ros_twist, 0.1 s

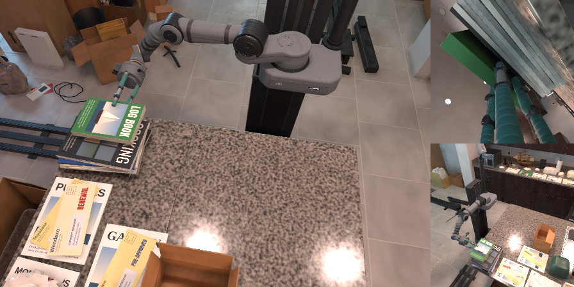R 343 -607 1003, 100 -1 0, 0 1 -100, 37. Base. Camera 1024 -113 1933, -53 -9 -84, -18 98 0

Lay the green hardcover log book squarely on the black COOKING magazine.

twist: {linear: {x: -0.001, y: 0.000, z: -0.025}, angular: {x: 0.00, y: 0.00, z: 0.00}}
gripper: {position: 0.000}
cmd_vel: {linear: {x: 0.000, y: 0.000}, angular: {z: 0.00}}
